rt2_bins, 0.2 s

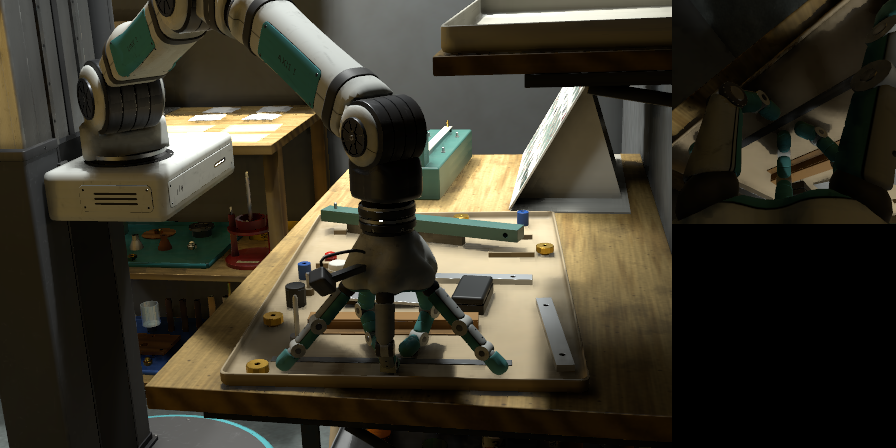R 582 -474 4, 1 -3 -100, -7 100 -3, 26, tips 0 -21 133, 112 -36 130, 12 17 133, -12 17 132, -112 -36 130. Base. Camera 761 -1383 438, -24 93 -29, 97 23 -6

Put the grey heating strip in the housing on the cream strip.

0 128 129 127 128 128 128 214 128 129 128 128 128 128 127 127 128 128 128 128 128 128 128 128 128 128
